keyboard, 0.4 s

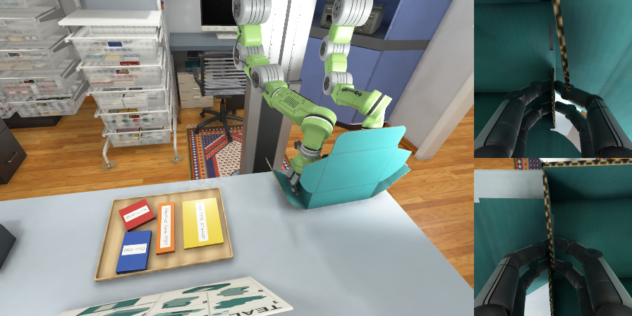R 241 595 546, 1 100 -3, 97 0 23, 0, tips 18 -6 145, 18 7 146, -18 3 144, -18 -10 145. L 471 573 572, 8 91 -42, 98 0 19, 0, tips 18 6 146, 18 -6 147, -18 -4 142, -18 8 144. Base. Camera 1500, 3 65 76, 100 -5 0

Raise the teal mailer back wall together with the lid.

R> a1 f5 thumb 0 5 -3 index 0 -6 -5 middle 0 -6 -5 ring 0 6 -5 L> d1 r6 thumb 0 3 2 index 0 -3 3 middle 0 -4 4 ring 0 3 3
